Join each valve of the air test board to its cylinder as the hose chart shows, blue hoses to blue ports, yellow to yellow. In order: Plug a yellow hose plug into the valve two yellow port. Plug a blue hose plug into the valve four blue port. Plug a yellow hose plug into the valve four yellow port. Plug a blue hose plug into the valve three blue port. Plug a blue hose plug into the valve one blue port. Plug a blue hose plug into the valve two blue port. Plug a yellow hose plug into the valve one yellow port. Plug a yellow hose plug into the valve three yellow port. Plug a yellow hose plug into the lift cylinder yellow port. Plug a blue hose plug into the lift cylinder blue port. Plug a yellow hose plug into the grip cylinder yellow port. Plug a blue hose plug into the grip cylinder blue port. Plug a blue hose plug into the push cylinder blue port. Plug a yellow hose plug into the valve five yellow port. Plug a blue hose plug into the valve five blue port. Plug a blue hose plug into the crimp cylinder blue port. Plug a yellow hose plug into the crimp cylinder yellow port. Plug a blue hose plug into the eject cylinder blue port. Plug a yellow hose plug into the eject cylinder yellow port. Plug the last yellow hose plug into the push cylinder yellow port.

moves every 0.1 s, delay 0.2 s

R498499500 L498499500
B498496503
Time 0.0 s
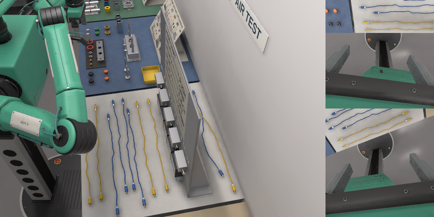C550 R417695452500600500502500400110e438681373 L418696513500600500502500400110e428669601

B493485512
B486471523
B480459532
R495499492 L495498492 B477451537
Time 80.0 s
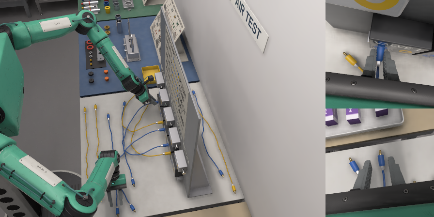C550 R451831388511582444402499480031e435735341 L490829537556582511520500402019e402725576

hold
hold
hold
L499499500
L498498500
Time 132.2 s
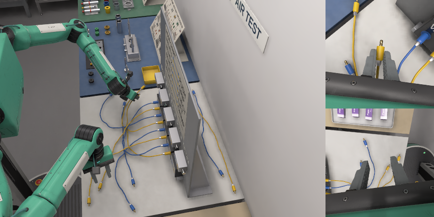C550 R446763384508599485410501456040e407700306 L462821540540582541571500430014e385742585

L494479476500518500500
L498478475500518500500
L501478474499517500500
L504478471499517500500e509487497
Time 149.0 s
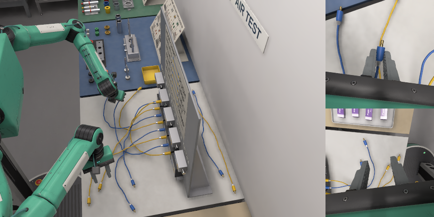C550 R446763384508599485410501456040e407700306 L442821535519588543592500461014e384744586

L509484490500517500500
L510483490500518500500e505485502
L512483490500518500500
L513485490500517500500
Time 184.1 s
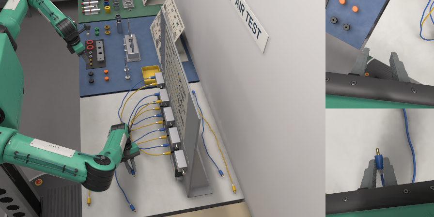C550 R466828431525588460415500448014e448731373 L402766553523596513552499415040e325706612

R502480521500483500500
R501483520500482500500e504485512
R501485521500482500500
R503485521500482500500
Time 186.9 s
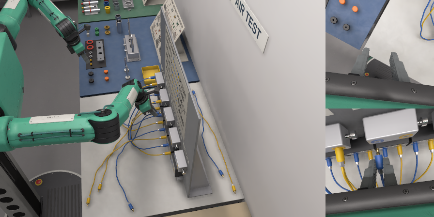C550 R493798491546588509519500402014e451710403 L402766553523596513552499415040e325705612

hold
R501499497
R503498496501499500500
R504498497
R504499498
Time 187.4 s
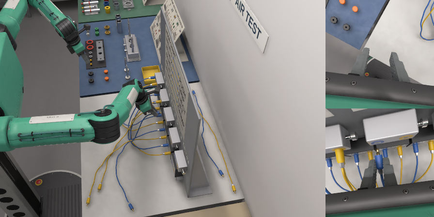C550 R493798491547588509519500402014e451710402 L402766553523596513552499415040e325705612

R504499499
R504499500
R504498500
R504499500
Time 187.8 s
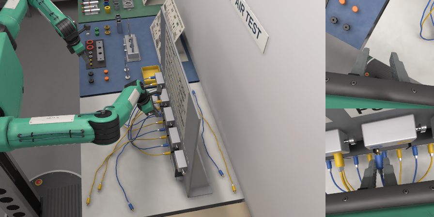C550 R495798490546588510520501402014e451710402 L402766553523596513552499415040e325705612

hold
hold
hold
R504498498
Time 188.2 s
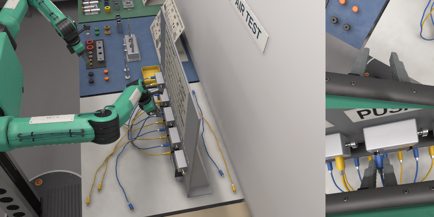C550 R496798491546588510520501402014e451710402 L402766553523596513552499415040e326705612

R506499499
R507498499
R507498500
R509498500
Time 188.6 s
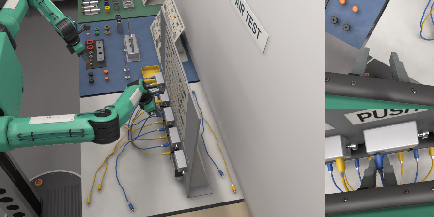C550 R497798491546588510520501402014e451711403 L402766553523596513552499415040e326705612

R510498500
R508498500
hold
R505498499
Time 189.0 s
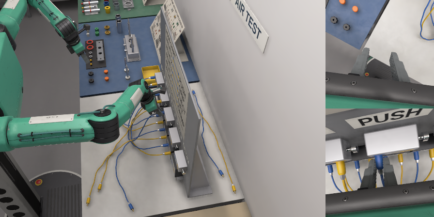C550 R499798491545589510520501402014e451711404 L402766553523596513552499415040e326705612

R502499498
R499499498
R496499498
hold
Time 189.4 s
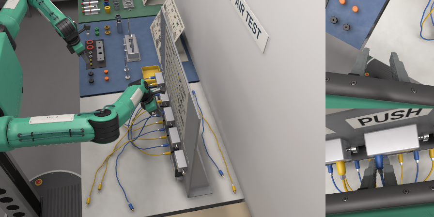C550 R499798491546588510520501402014e451711404 L402766553523596513552499415040e326705612

hold
hold
R496499498500500500515
hold
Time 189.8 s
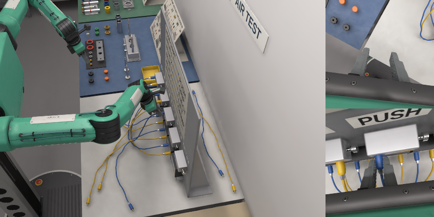C550 R499798491547588510520501402014e451711403 L402766553523596513552499415040e325705612

hold
R499498498
hold
hold
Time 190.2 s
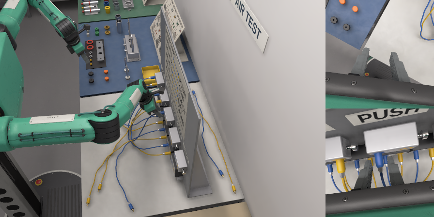C550 R498798491547588510520501402029e451711403 L402766553523596513552499415040e325705612

hold
R495493497
R491485494
R487477488
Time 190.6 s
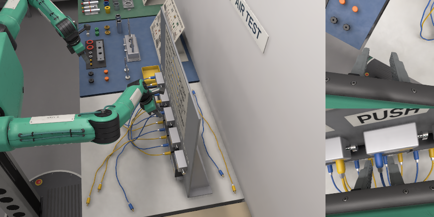C550 R497797491547588510520501402029e451710402 L402766553523596513552499415040e325705612

R483473481500501500500
R480469473501504501500e501475475
R478467468502507502500 Le502500500
R478468465503511504500
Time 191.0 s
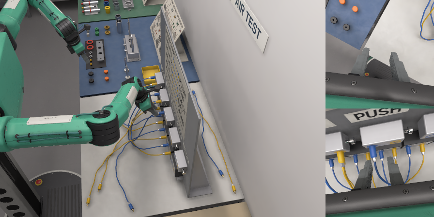C550 R491787484547588510518501402029e452702394 L402766553523596513552499415040e326704612

R480471464504514505500
R484473465505516505500
R486478466505517505500
R486482467505517506500
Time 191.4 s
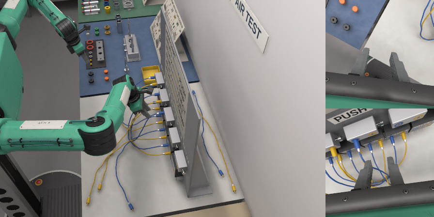C550 R483774470543590507500508400029e451694379 L402766553523596513552499415040e325705612

R487484469505516506500
R487486469505516505500e492493473
R488486469505517505504
R489486469505517505500
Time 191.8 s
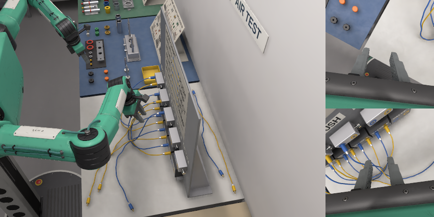C550 R479768457537593504476514404029e448691366 L402766553523596513552499415040e325705612

R490488470505516505500
R489490471505516505497
R488490472505516505500
R489490472505517505500
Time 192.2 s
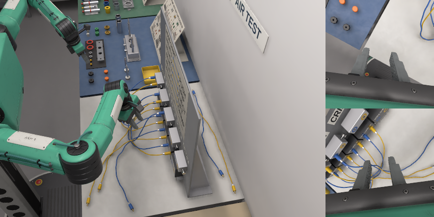C550 R474763445531595503452518414032e444689354 L402766553523596513552499415040e325705612

R489490472505517505500
R490490472505516505500
R491489472506516505500e484498474
R492488473506516505500
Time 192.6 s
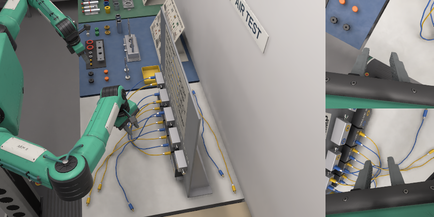C550 R470759434525597503432520429030e438689342 L402766553523596513552499415040e325705612

R492488474505516505503
R492490474505516505500
R491492474505516505500
R491493472505517505500
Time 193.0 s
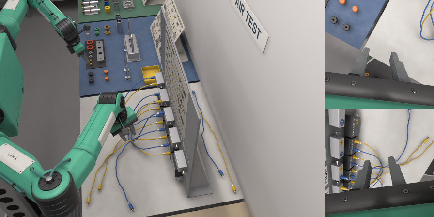C550 R468755423519598506416519449033e431689331 L402766553523596513552499415040e325705612

R491492471505517505500
R490492470505516505500
R489492470505516505500
R490491469505516505500e474503476
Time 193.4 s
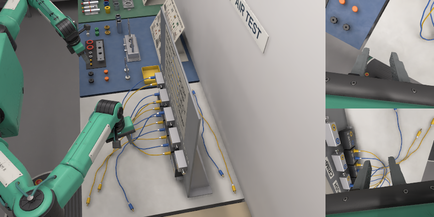C550 R464752411514599509405516472033e422691320 L402766553523596513552499415040e325705612

R491490467505516505500
R491491465505516505500
R490492464505516505500
R490492463505515505500
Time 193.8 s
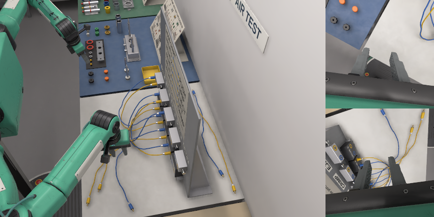C550 R461748397509599514401510496033e410694309 L402766553523596513552499415040e325705612

R490492463505514505500
R492493466504512504500
R493494471502509503500 L499499500
R495495479501506502500
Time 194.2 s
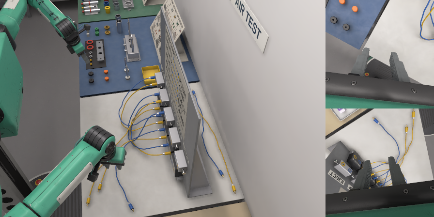C550 R458745382506598519401503516033e396698300 L402766553523596513552500415040e325705612

R496496485501504501500
R497498492
R498499497500501500500
hold
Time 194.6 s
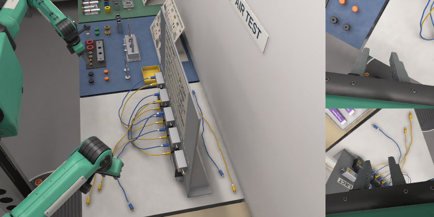C550 R457744375505598521403500523033e390700297 L402765553523596514552500415040e326705612

hold
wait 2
R499499501
hold
R499499501
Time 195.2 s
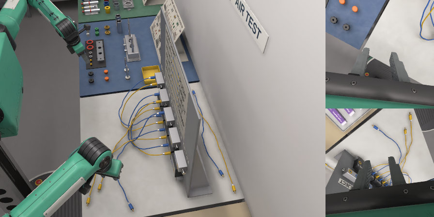C550 R457744375505598521403500523033e390700297 L402765553523596514552500415040e326705612

hold
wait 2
B498496505
B496489515
R498499499 B493481526
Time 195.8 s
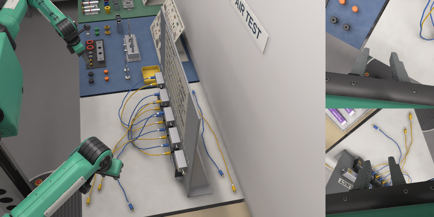C550 R457744376505598521403500523033e390700297 L402766553523596514553500415040e325705612

B490474536
B487466546
B485459556
B483454564
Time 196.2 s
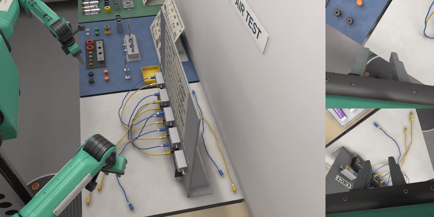C550 R461744379503598521401500515033e403700293 L392766550521596515559499420040e307705600

B481449570
B481444575
B480441580
B480440583
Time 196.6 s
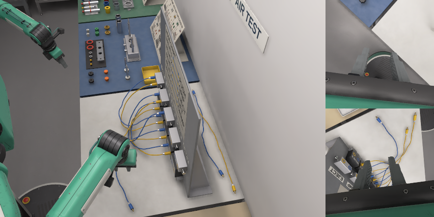C550 R469744385500598521400500496033e430700291 L369766540518596519574499432040e275705572

B479439583
B479438583
B480442580
B481445576
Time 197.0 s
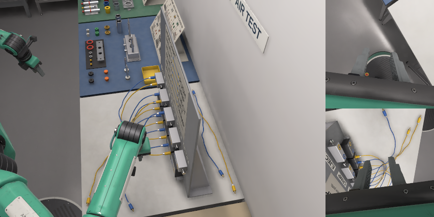C550 R478744395494598520404500472033e463700294 L343766522513596523588499452040e244705530

B482447572
B483453563
B485458558
B487465549
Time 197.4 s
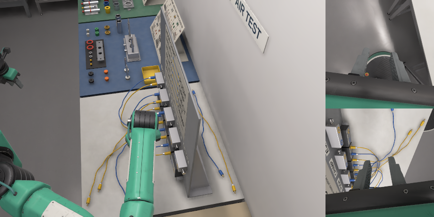C550 R484744405490598519412500453033e489700304 L325765501508596525596500471040e227705490

B490473538
B492480527
B495488517
hold
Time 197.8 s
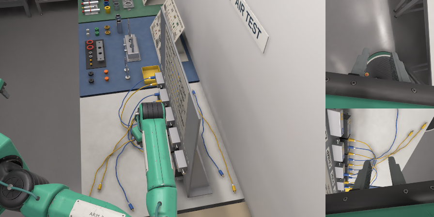C550 R486744412488598517419500441033e503700311 L317765486504596526599500484040e221705465

hold
hold
hold
hold
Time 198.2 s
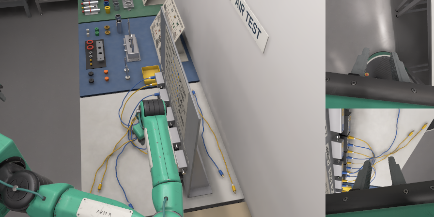C550 R486744413487598517420500440033e504700312 L315766484504596526599500486040e220705463

hold
hold
hold
hold
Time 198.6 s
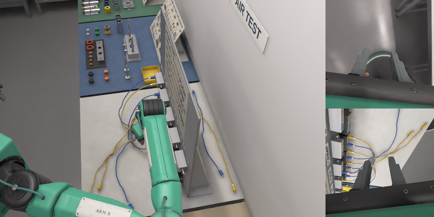C550 R486744413487598517420500440033e504700312 L315765484504596526599500486040e220705463

R499500499 L499500499
R499503499e500504501 L499503499e501504501
R499509499e501511501 L499509499e500510501
R499516499e501517502 L500516499e501518501
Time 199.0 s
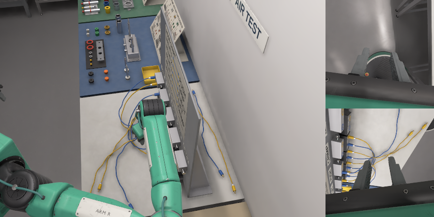C550 R486744413488598517420500440033e504701312 L315766484504596526599500486040e220705463

R500522499e500519501 L500522499e501520502
R500527499e500522500 L499527499e501522502
R499526499e500523501 L499526500e501523501
R499522498e500523501 L499523499e501524501
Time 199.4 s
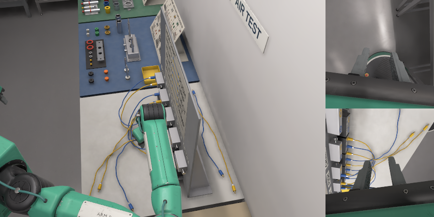C550 R486752413487598517420500440033e504709312 L315774484504596526599500486040e220713463

R499522499e500523501 L499522499e501524501
R499522499e501523502 L499522499e501523501
R499521499e501522502 L499521499e501522501
R499519499e500519501 L499519499e501520501
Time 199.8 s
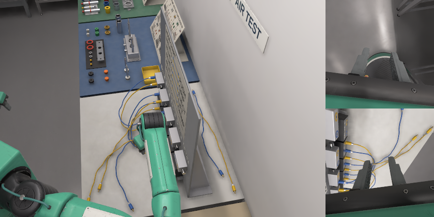C550 R486762413487598517420500440033e504719312 L315784484504596526599500486040e220723463

R499519499e500519501 L499519499e501519501
R499519499e500521502 L500519499e501521501
R499522499e501523502 L500522499e501523501
R500521499e501522502 L499521499e501522501
